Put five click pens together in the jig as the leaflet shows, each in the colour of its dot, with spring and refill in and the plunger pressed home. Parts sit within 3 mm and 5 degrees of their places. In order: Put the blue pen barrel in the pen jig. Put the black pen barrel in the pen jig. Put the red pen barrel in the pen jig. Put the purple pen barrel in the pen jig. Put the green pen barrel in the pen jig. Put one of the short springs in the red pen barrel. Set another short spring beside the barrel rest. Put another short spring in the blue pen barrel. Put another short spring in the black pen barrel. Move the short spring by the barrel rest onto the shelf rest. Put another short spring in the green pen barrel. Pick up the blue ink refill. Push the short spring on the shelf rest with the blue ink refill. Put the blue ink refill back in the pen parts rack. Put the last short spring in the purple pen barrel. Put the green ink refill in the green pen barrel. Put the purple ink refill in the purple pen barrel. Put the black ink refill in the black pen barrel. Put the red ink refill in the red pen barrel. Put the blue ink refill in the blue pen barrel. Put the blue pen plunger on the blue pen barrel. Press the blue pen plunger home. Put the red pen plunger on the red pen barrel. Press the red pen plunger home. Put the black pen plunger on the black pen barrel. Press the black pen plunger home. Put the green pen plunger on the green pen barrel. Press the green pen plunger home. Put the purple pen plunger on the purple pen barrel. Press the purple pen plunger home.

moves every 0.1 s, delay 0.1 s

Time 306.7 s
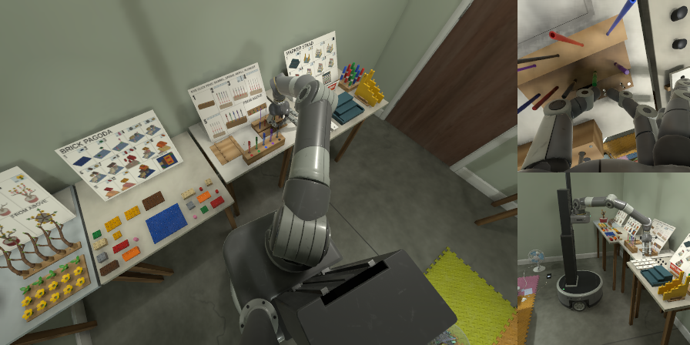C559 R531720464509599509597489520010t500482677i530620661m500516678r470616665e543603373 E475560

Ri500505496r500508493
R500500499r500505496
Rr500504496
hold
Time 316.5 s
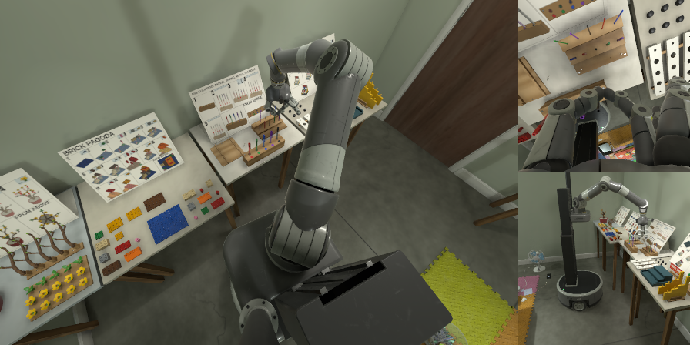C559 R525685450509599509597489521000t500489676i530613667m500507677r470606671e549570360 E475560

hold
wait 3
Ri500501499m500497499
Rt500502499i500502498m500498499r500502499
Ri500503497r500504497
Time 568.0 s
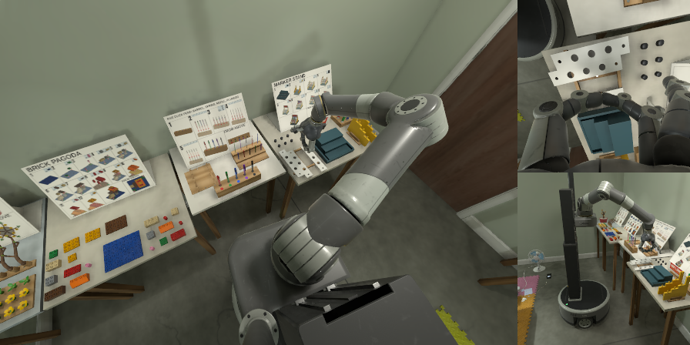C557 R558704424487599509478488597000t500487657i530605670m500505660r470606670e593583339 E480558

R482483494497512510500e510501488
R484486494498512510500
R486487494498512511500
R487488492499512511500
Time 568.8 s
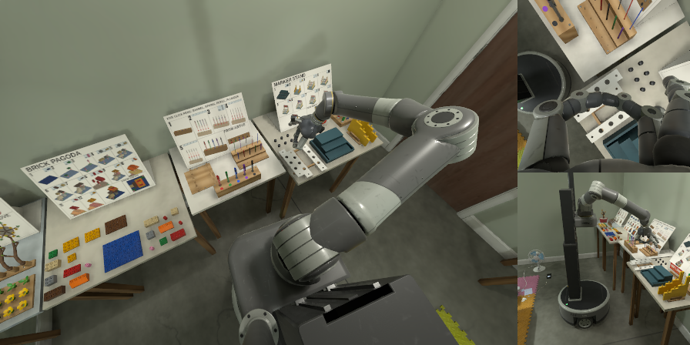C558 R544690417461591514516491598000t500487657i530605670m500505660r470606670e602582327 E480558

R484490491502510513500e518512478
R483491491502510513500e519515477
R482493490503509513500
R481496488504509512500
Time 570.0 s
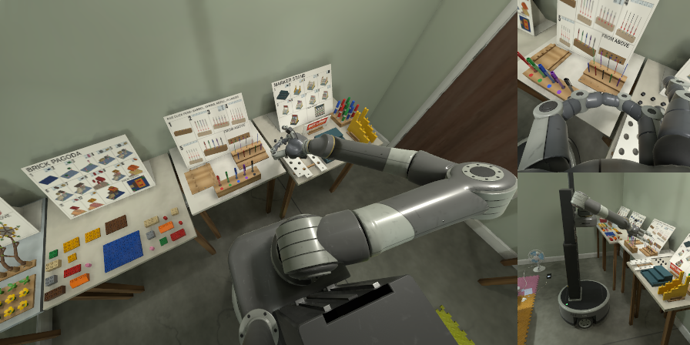C558 R519684404435555553561494579000t500488657i530605670m500505659r470606670e619597301 E480558

R479500490508510510500e501511502
R477501489508510510500e499511508
R476501489509509510500e499518512
R476500489509509509500e500530511
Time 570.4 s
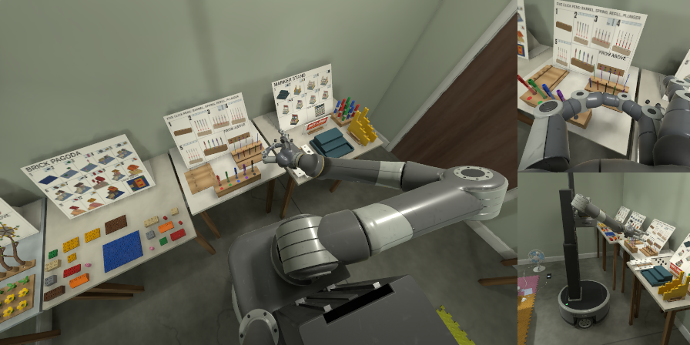C558 R510683400437538568572495569000t500488657i530605670m500505659r470606670e619601302 E480558

R477501489509510509500e501543508
R474504487509510509500
R469505485510510508500e493564512
R467509485510509508500e486563520
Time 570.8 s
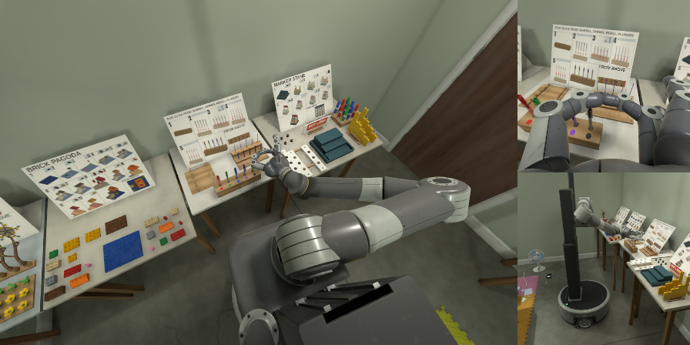C558 R499684395444519581582497557000t500488657i530605670m500505659r470606670e619619306 E480558

R468512485509508507500e479559525
R474514488508507506500e479554517
R480515491506505505500
R487514494505503503500
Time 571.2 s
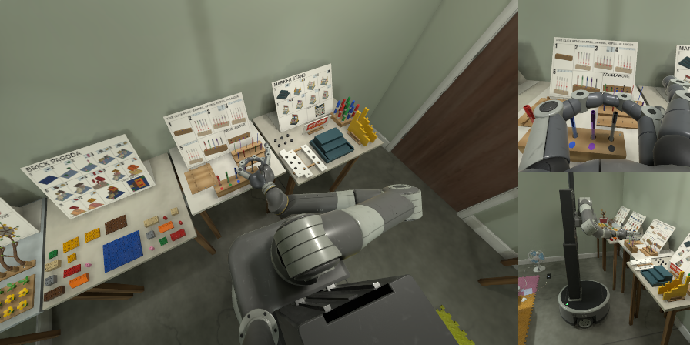C558 R487689389453504588588498547000t500488657i530605670m500505659r470606670e612645314 E480558

R493512497503502502500
R497508499m500496498
hold
hold
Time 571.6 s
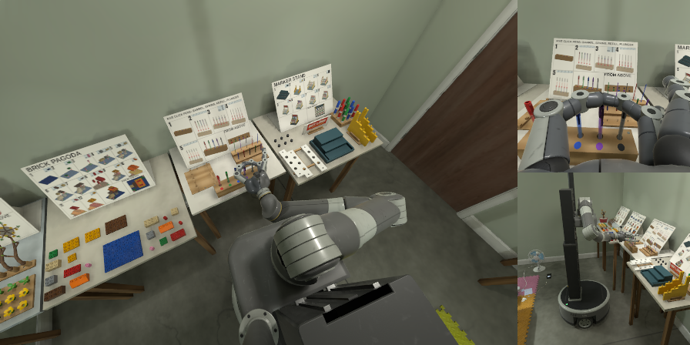C558 R484693388455499589589499545000t500488657i530605670m500504659r470606670e607656314 E480558

hold
hold
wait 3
R500501502
R500502504
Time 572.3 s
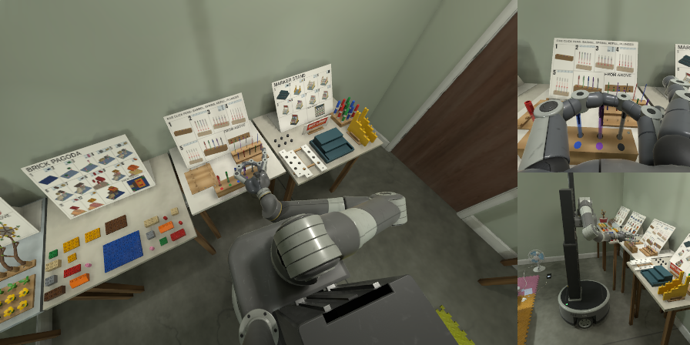C558 R484693388455499589589499545000t500488657i530605670m500504659r470606670e607656314 E480558

R499502503
R499502501
hold
hold
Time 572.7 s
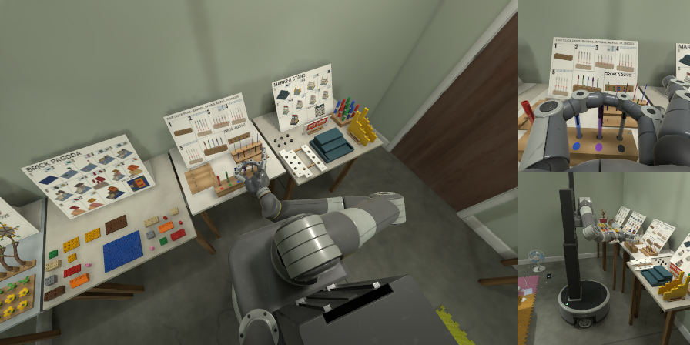C558 R484694389455499589589499545000t500488657i530605670m500504659r470606670e607657314 E480558

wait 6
R500501499
R500502499
hold
hold
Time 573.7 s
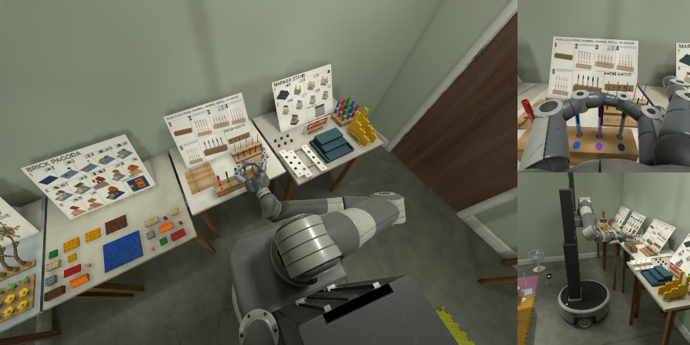C558 R484695389455499589589499545000t500488657i530605670m500504659r470606670e607657314 E480558

hold
hold
hold
hold
hold
hold
R499500500
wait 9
R500502500e500503501
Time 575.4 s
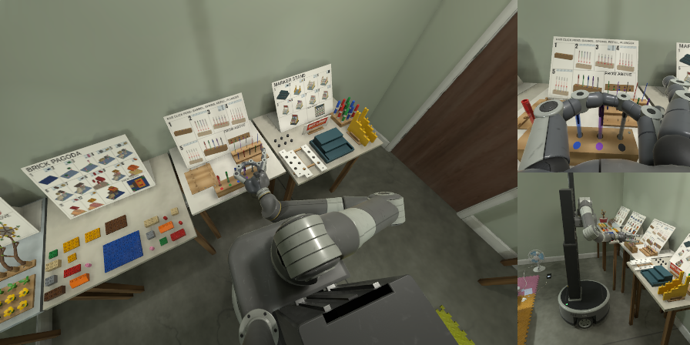C558 R484695389455499589589499545000t500488657i530605670m500504659r470606670e607657314 E480558

R500504500
R500502500501500500500
R500500500
hold
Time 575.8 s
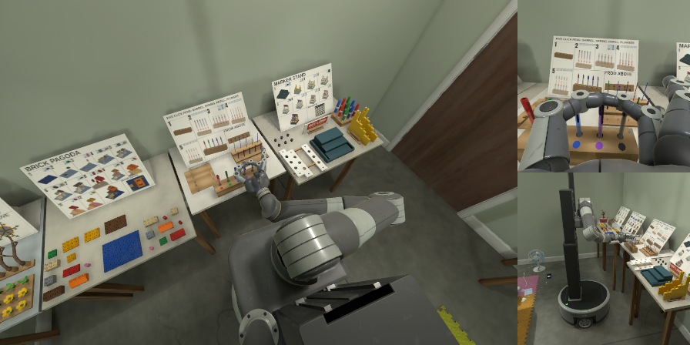C558 R484694389455499589589499545000t500488657i530605670m500504659r470606670e606657315 E480558

hold
hold
hold
hold
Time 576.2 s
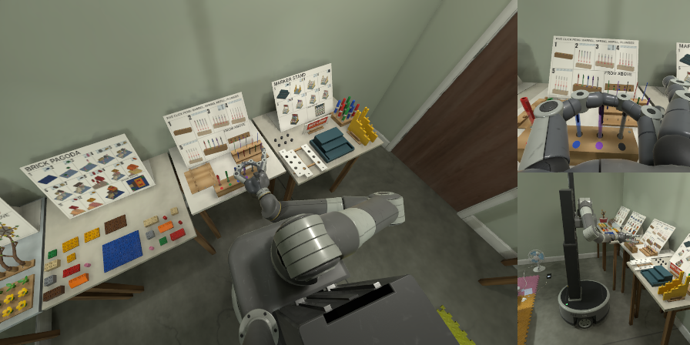C558 R484694389455499589589499545000t500488657i530605670m500504659r470606670e606657315 E480558

hold
hold
R500501500
R500502500
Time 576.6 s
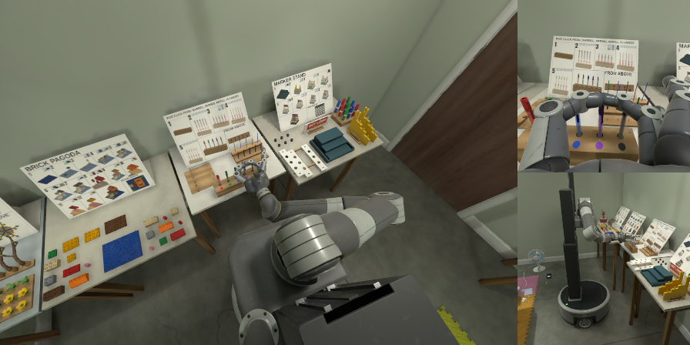C558 R484695389455499589589499545000t500488657i530605670m500504659r470606670e606657315 E480558

R500503500e500503500
Re501503500
Rt500502499m500497499
hold
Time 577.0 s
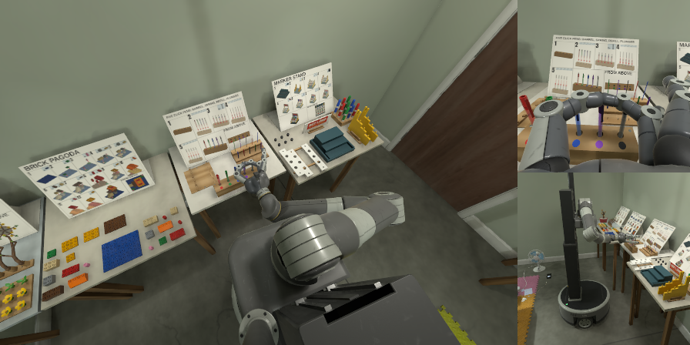C558 R484694389455499589589499545000t500488657i530605670m500504659r470606670e606657315 E480558

hold
hold
hold
hold
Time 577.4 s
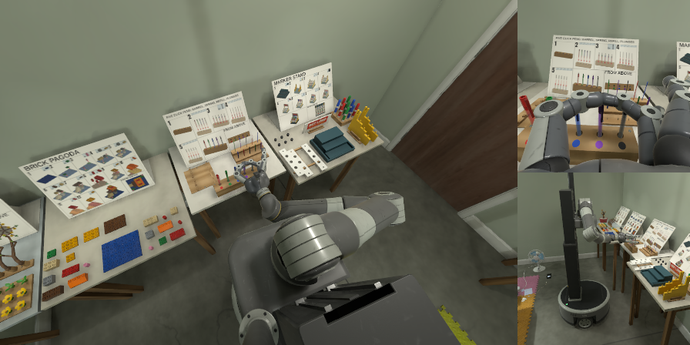C558 R484694389455499589589499545000t500488657i530605670m500504659r470606670e606657315 E480558

hold
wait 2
Rm500498499
Rt500501500m500499500
Rt500499500m500501500
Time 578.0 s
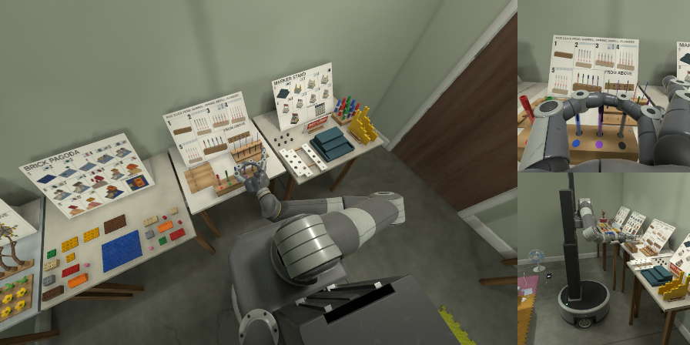C558 R484694389455499589589499545000t500488657i530605670m500504659r470606670e606657315 E480558

Rt500497500m500503500
Rt500495500m500505500
Rt500493500i500503498m500509500r500503498
Ri500510494m500510500r500510494
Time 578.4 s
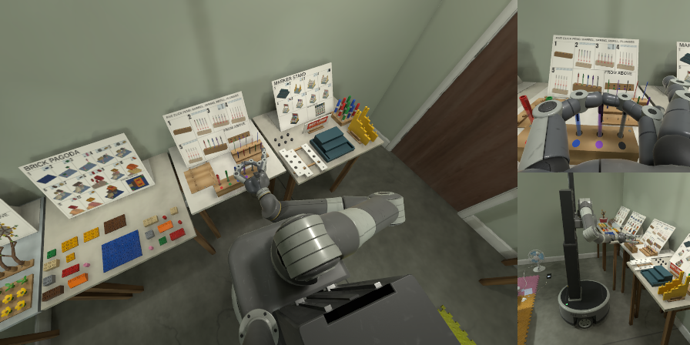C558 R484694389455499589589499545000t500486657i530605670m500506659r470606670e606657315 E480558

Rt500498500i500515491m500507500r500511493
Rt500501501i500514491m500503501r500510493
Ri500509493r500509493
Rt500501500i500504496r500507494
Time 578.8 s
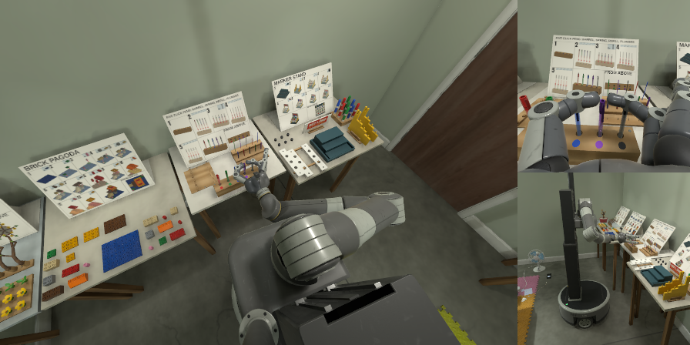C558 R484694389455499589589499545010t500482658i530620661m500515659r470616664e606657315 E480558

Ri500503497r500506496
Ri500505496
Ri500505496r500502499
hold
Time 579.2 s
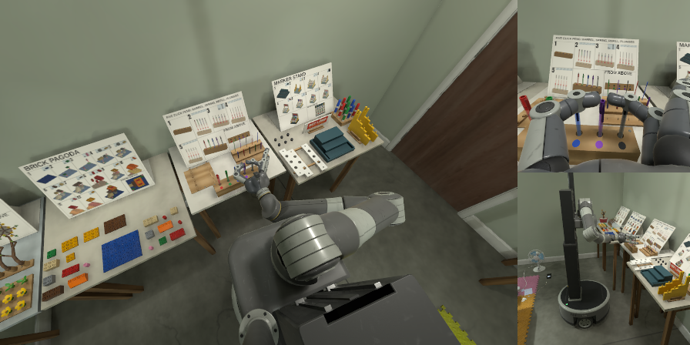C558 R484694389455499589589499545009t500483658i530621660m500515660r470624657e606657315 E480558

hold
hold
hold
hold
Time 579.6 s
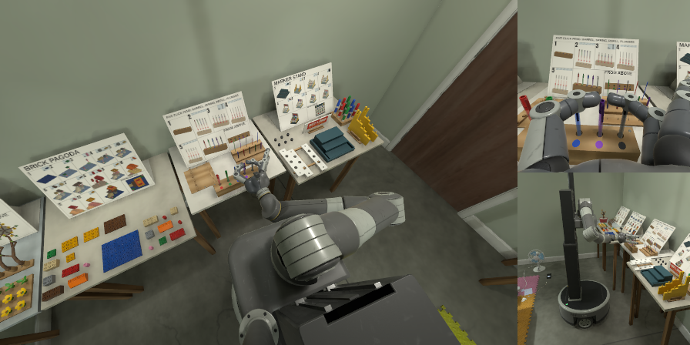C558 R484694389455499589589499545009t500483658i530623658m500515660r470625657e606657315 E480558

hold
hold
R499490502499497500500
R498481505498494499500
R498480508497490497500
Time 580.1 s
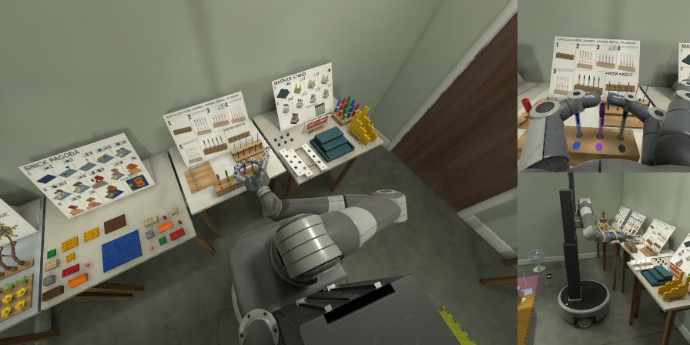C558 R483691390452500588588499548009t500483658i530623658m500515660r470625657e607655315 E480558

R499485510495486496500
R501489510493485495500
R502491509493485494500i500502498
R501492508493485493500
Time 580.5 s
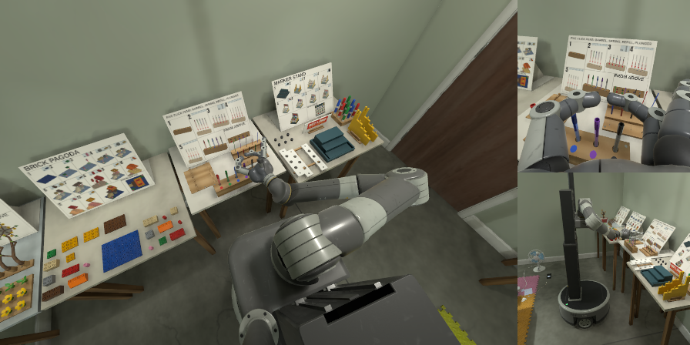C558 R482686393438508578579498562009t500483658i530623658m500515660r470625657e611632322 E480558

R501492509493486492500
R502493509493487491500
R502494508493488490500
R501495507493489488500
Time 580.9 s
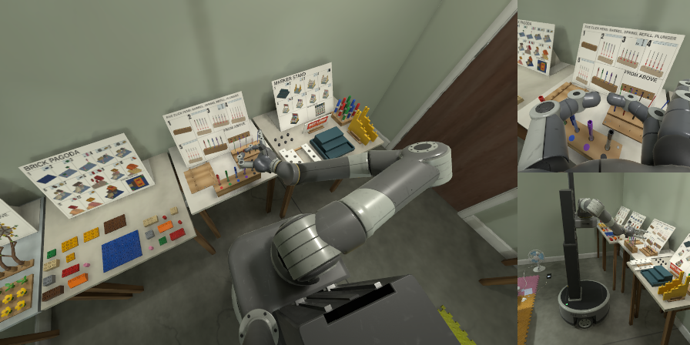C558 R482683397424526560562498579009t500483658i530623659m500515660r470625657e610608326 E480558

R501496507493490487500
R501496505493491486500
R502496502494492485500
R500496500494494485500
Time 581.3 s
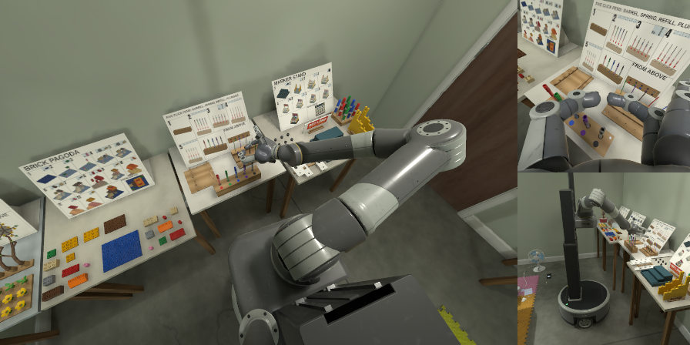C558 R483682399424547545549495587009t500483658i530623659m500515660r470625657e605592328 E480558

R499497500494495485500
R499498500494496484500
R500497500494497483500
R499497499494498483500
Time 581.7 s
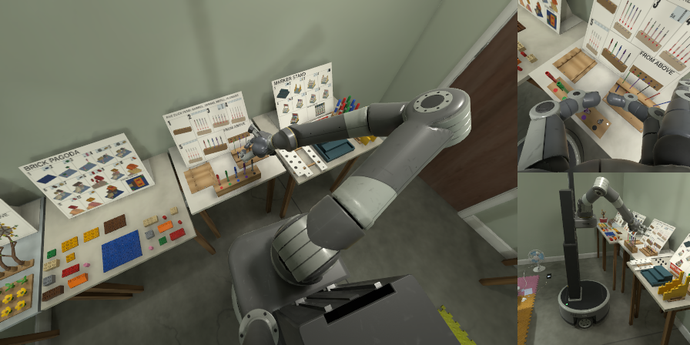C558 R483682399434567535541493591009t500483658i530623659m500515660r470625657e594575332 E480558

R498498499494499484500e461464508
R499498499494500484500e459468507
R499499498494501483500e456469506
R499499497494502483500e455473505
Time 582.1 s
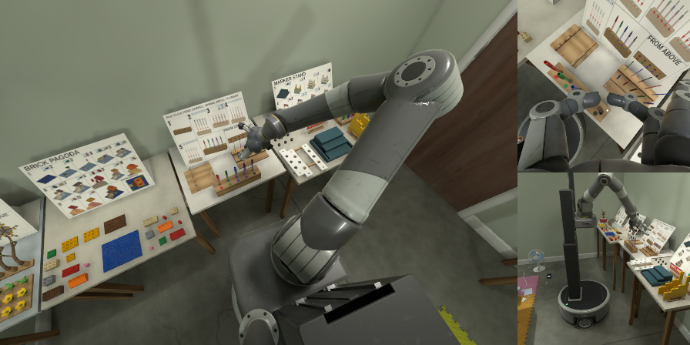C558 R483682398452584527539492592009t500483658i530623659m500515660r470625657e577558335 E480558

R499499497494503484500
R499499496494504484500
R499500495494505484500
R498500495494505485500
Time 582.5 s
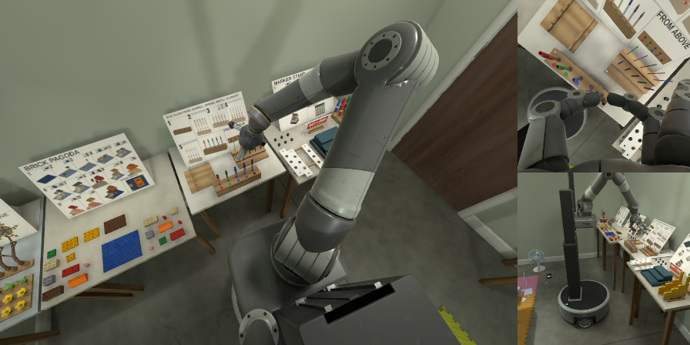C558 R483682396475595521542491590009t500483658i530623659m500515660r470625657e559548337 E480558

R499500495494505487500
R500500496495504488500
R500500497496503490500
R498500498498501494500
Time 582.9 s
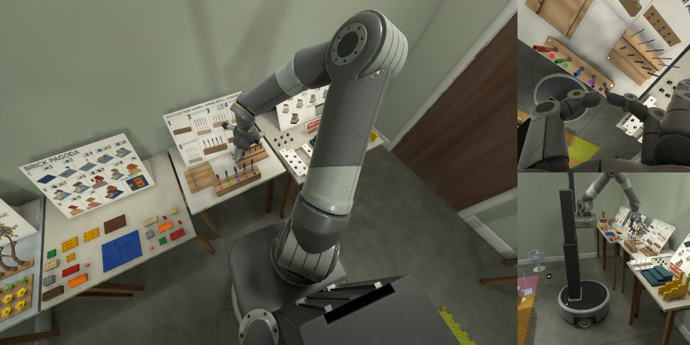C558 R484682394495599514546490588009t500483658i530623659m500515660r470625657e545545339 E480558

hold
hold
hold
Rt500500501
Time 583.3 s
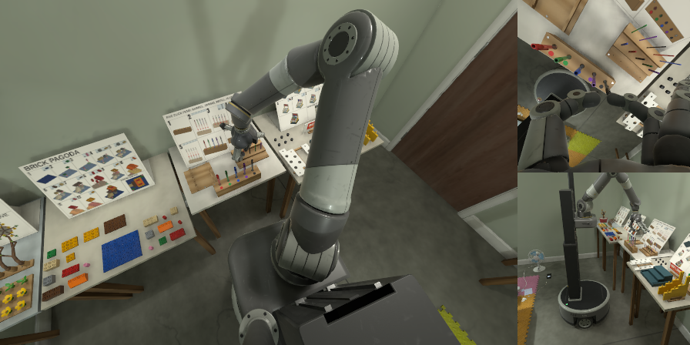C558 R483682394498599513546489588009t500483658i530623659m500515660r470625657e542545340 E480558

Rt500491509m500509508
Rt500471519m500532519
Rt500443520m500552519
Rt500436511m500559510
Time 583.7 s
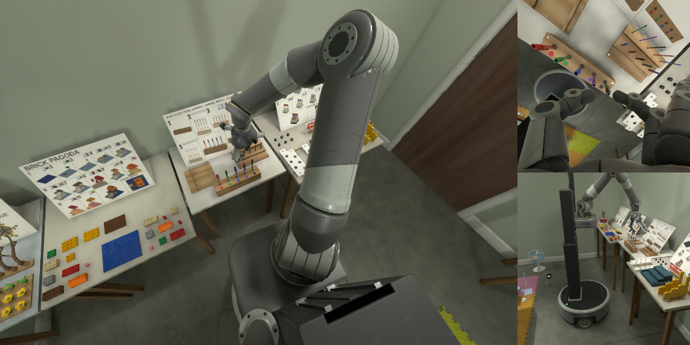C558 R483682394498599513546489588043t500468671i530623659m500534675r470625657e542545340 E480558

Rm500541501
Rm500527496
Rt500488496m500512497
hold
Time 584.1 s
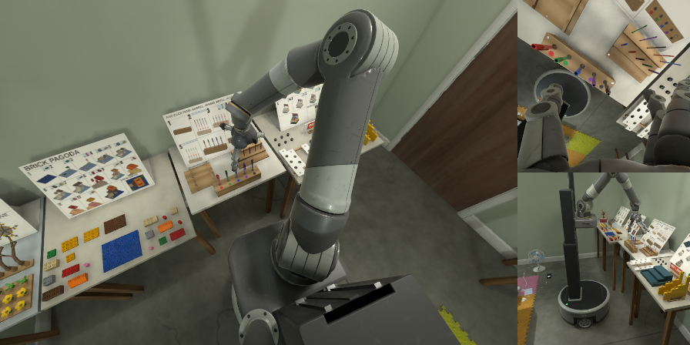C558 R483682394498599513546489588151t500412678i530623659m500587679r470625657e542546340 E480558

R500500501t500500498i500502498m500496499
R497501506t500510499m500488500
R494501512m500488500
R492500515t500511499m500488500e499509510
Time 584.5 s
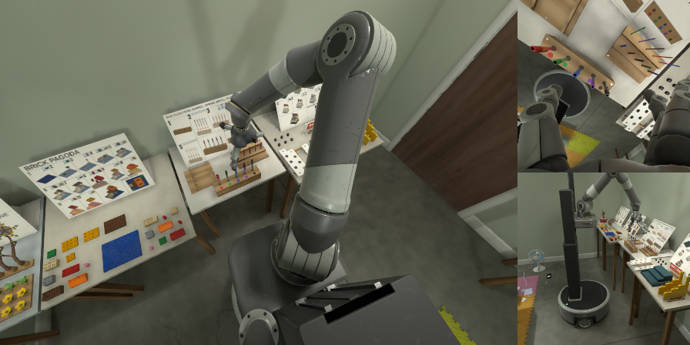C557 R482682396498599513546489588142t500415677i530622659m500581678r470625657e542546341 E480558

R492500516t500508500m500488500
R492501517t500507500m500488500
R491501518t500506500m500488500
R491501518t500507500m500488500
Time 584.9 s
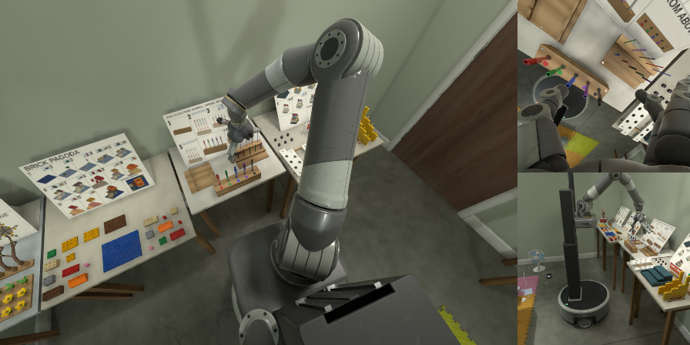C558 R479683403498599513546489588118t500425676i530622660m500567678r470625657e541550346 E480558

R491502518t500507499m500488500
R491502518t500508499m500488500
R492502518t500509499m500488500
R492503517t500509500m500488500
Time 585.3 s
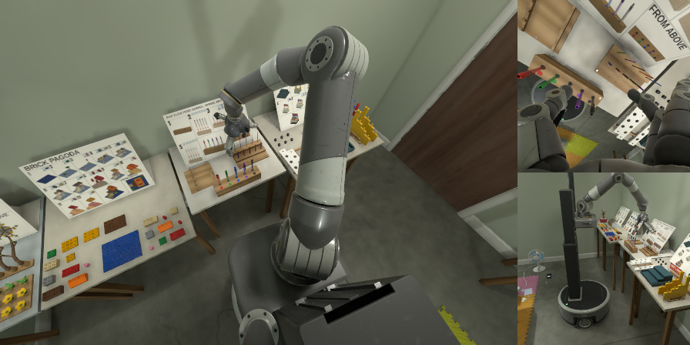C558 R475684411498599513546489588095t500433676i530622660m500552678r470625657e538555350 E480558

R492504517t500510500m500488500e496513511
R492505518t500510500m500488500
R492506519t500510500m500488500
R492508517t500510500m500488500
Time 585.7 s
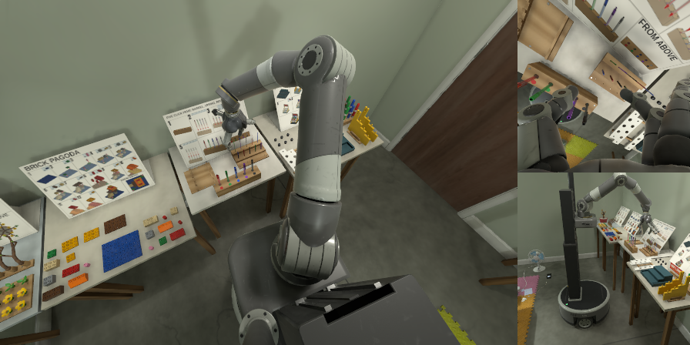C558 R472686419498599513546489588071t500444676i530622660m500538678r470625657e535561355 E480558

R492510516t500512500m500488500
R494511515t500512500m500488500
R495512514t500512500m500488500
R495514511t500512500m500495500
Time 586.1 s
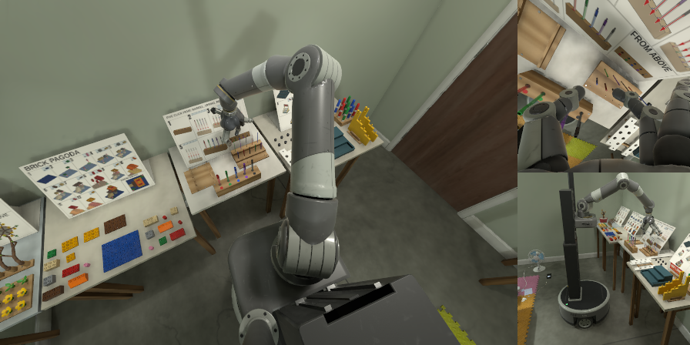C558 R468690426498599513546489588044t500456676i530622660m500524678r470625657e531567360 E480558

R495515509t500512500m500494500
R497515506t500512500
R498514504t500512500
R499512502t500512500
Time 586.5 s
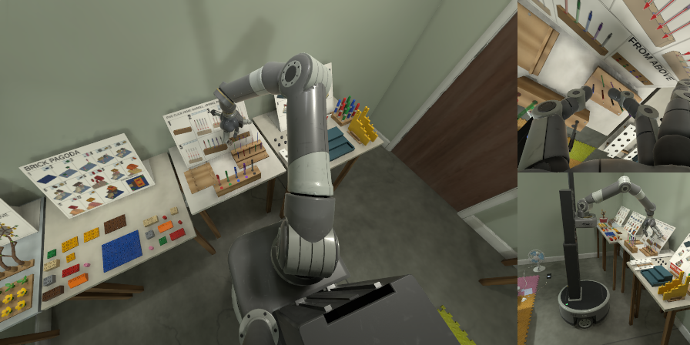C558 R467697429498599513546489588024t500469676i530622660m500517678r470625657e528573363 E480558

R499509500t500502499m500496498
R500505500t500508497i500500499m500485494r500497502
Rt500503500i500503497m500499500r500500499e503503501
Rt500508498i500501499m500493497r500499501
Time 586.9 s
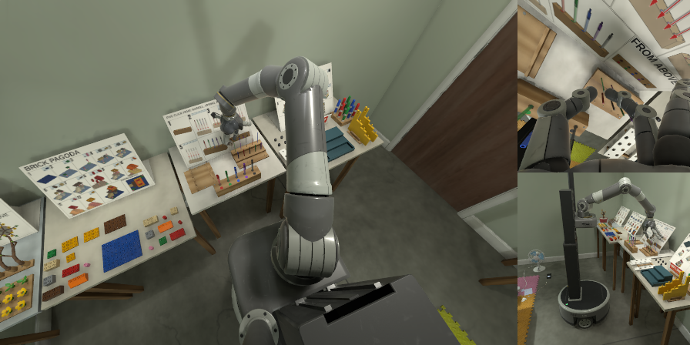C558 R466700430498599513546489588007t500478675i530620661m500509675r470623659e527576364 E480558

Rt500500501i500505495m500509503r500502498
Rt500501501r500501499
hold
Ri500503497m500503501r500504496
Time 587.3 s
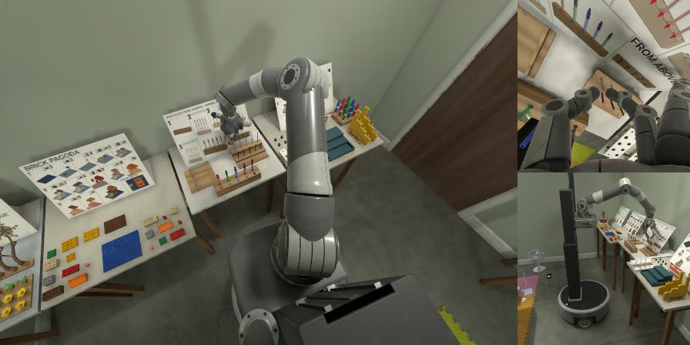C558 R466700430498599513546489588011t500480675i530619662m500515677r470621660e528576364 E480558

Ri500503497r500505496
Ri500503497
Ri500503497r500504496
R501503500i500503497r500501499
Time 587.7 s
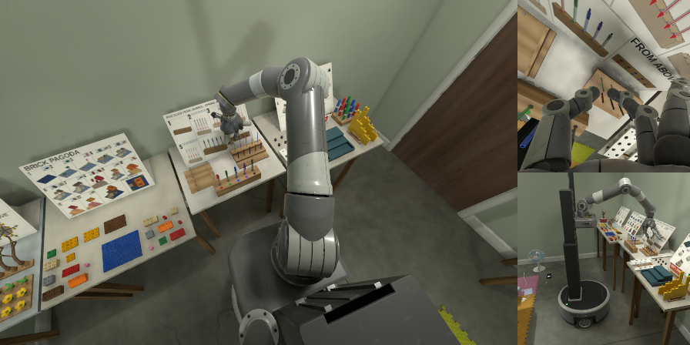C558 R466700430498599513546489588012t500481676i530617663m500516678r470624658e528576364 E480558

R502507500
R501509499i500505496
R500508499i500506495
R500506499
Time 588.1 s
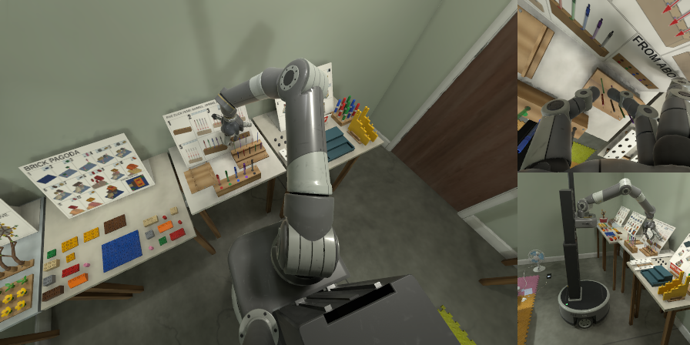C558 R467703429498599513546489588012t500481676i530617664m500516678r470625657e528578365 E480558

R500505500i500505496
Ri500505496
Ri500505496
Ri500503497
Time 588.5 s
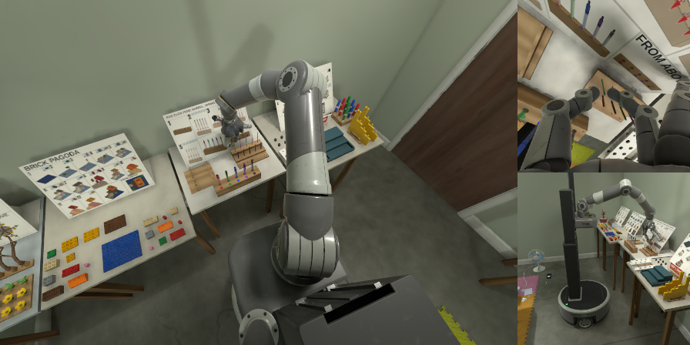C558 R467705429498599513546489588012t500481676i530622660m500516678r470625657e528579365 E480558

hold
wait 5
Rt500502500m500498500
Rt500505500m500496500
Rm500495500
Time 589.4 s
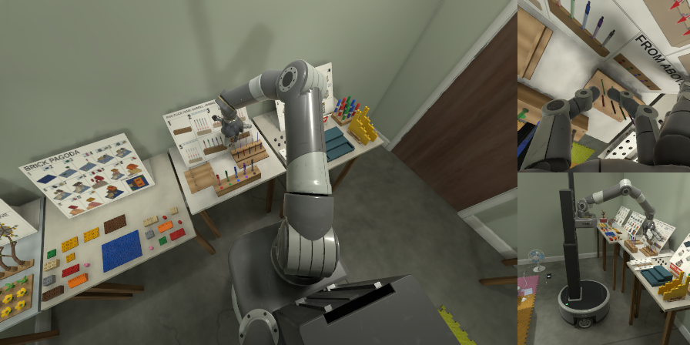C558 R467704429498599513546489588011t500481676i530624657m500516678r470625657e528579365 E480558

Rt500505500m500495500
Rt500505500m500495500
Rt500505500m500495500
Rt500501500m500499500
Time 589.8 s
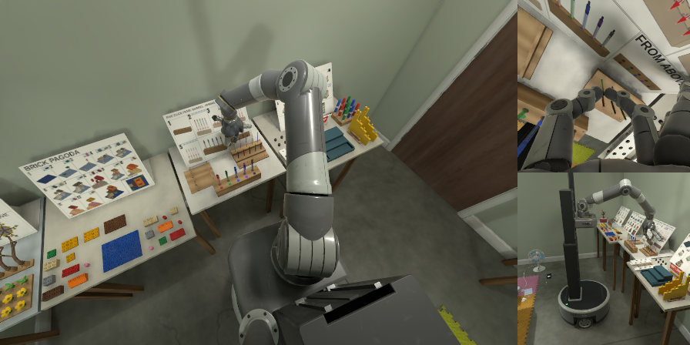C558 R467704430498599513546489588001t500486676i530624657m500511678r470625657e528579365 E480558

Rt500502498i500498502m500495497r500498502
Rt500503498i500493506m500492496r500493506
hold
Rt500505498i500492506r500492506
Ri500492506r500492506
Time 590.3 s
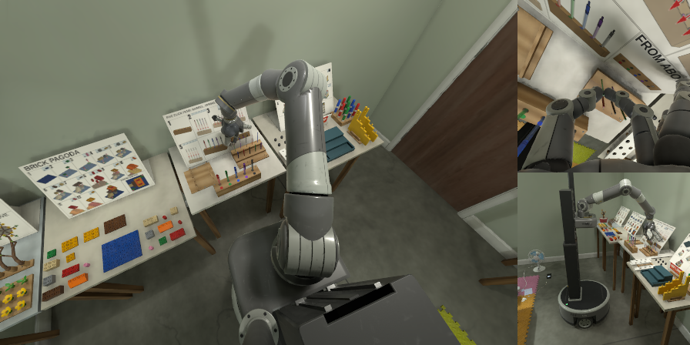C558 R467704429498599513546489588000t500487675i530619662m500509678r470620662e528579365 E480558

Ri500492506r500492506
Ri500492505r500492505
Ri500492505r500493504
hold
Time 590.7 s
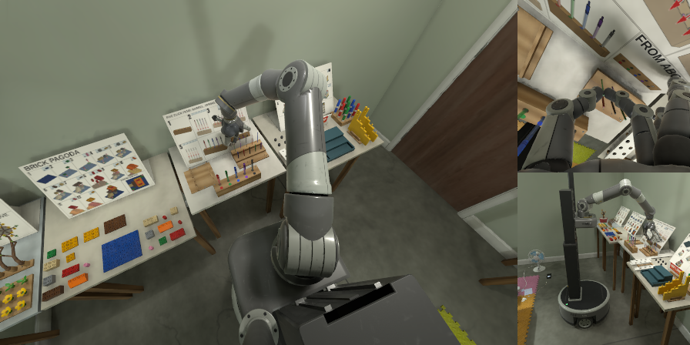C558 R467704429498599513546489588000t500487675i530610668m500509678r470610668e528579365 E480558

Ri500493504r500494503
Rr500494503
hold
hold
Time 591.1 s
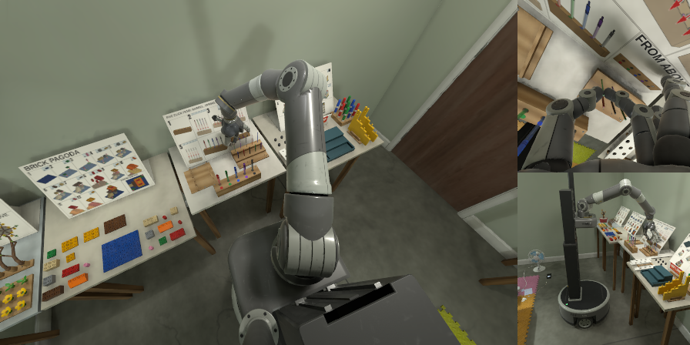C558 R467704429498599513546489588000t500487675i530602673m500509678r470603672e528579365 E480558

hold
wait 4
R501495500
R501490500
R501484500
